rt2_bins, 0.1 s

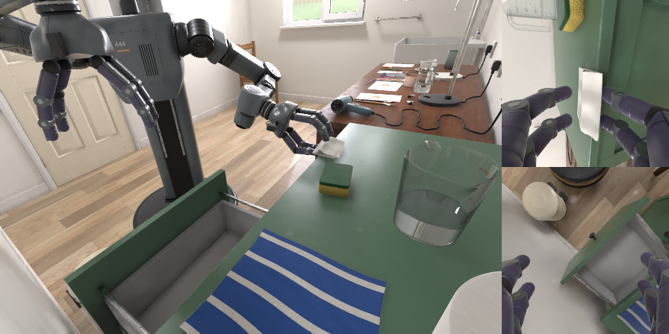R 678 39 1008, 0 0 -100, 0 100 0, 151, tips 22 -87 176, 22 87 176, -22 87 176, -22 -87 176. L 532 552 821, 60 69 -41, -27 -31 -91, 37, tips 22 28 176, 22 -28 176, -22 -28 176, -22 28 176. Camera 1178 256 1160, -85 10 -52, 16 98 -8

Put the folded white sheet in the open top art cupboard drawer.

0 128 128 128 128 128 128 0 128 128 128 128 128 128 128 128 128 128 128 128 128 128 129 128 128 128 206 128 128 128 128 129 128 128 129 128 128 127 128
